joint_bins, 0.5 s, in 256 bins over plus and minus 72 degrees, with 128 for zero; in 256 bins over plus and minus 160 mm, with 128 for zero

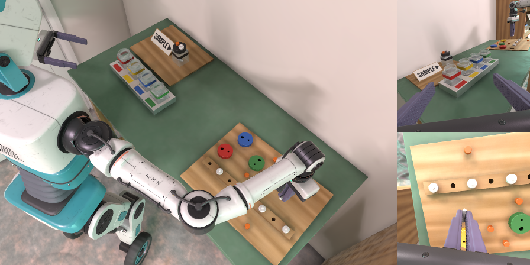R joints 98 103 -94 69 -94 92 0, 234 -735 72, 0 -1 -100, 57 82 -1, 8. L joints 39 81 -62 106 -10 44 -107, 444 202 118, 33 -92 -21, -94 -33 0, 128. Torso joints 352. Base. Camera -199 -640 996, 48 23 -84, 43 -90 0

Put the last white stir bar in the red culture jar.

134 132 126 170 129 133 138 12 128 128 128 128 128 128 128 255 129 128 128 128
